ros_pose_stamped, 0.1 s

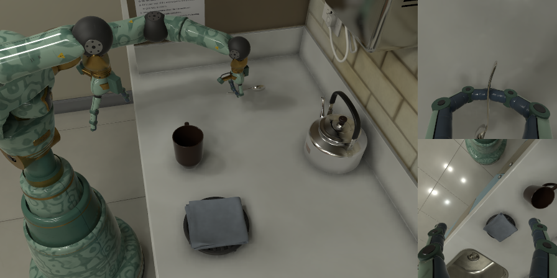R 412 -7 321, 0 0 -100, 0 100 0, 83, tips 0 -50 96, 0 49 97. L 442 462 43, 0 1 -100, -86 51 0, 0, tips 0 6 83, 0 -3 83. Camera 899 -394 868, -37 57 -73, 84 54 0
right_pose: {position: {x: 0.4125, y: -0.0065, z: 0.3210}, orientation: {x: 0.001, y: -1.000, z: 0.001, w: 0.001}}
right_gripper: {position: 0.0832}
right_thumb: {thumb_x: 0.0000, thumb_y: -0.0495, thumb_z: 0.0964}
right_index: {index_x: 0.0000, index_y: 0.0490, index_z: 0.0969}
left_pose: {position: {x: 0.4415, y: 0.4624, z: 0.0430}, orientation: {x: -0.495, y: 0.869, z: 0.003, w: 0.002}}
left_gripper: {position: 0.0000}
left_thumb: {thumb_x: 0.0000, thumb_y: 0.0059, thumb_z: 0.0835}
left_index: {index_x: 0.0000, index_y: -0.0027, index_z: 0.0835}

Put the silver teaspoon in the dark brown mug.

right_pose: {position: {x: 0.4127, y: -0.0065, z: 0.3209}, orientation: {x: 0.000, y: -1.000, z: 0.001, w: 0.001}}
left_pose: {position: {x: 0.4416, y: 0.4617, z: 0.0455}, orientation: {x: -0.494, y: 0.870, z: 0.002, w: 0.001}}
left_thumb: {thumb_x: 0.0000, thumb_y: 0.0009, thumb_z: 0.0801}
left_index: {index_x: 0.0000, index_y: 0.0054, index_z: 0.0785}
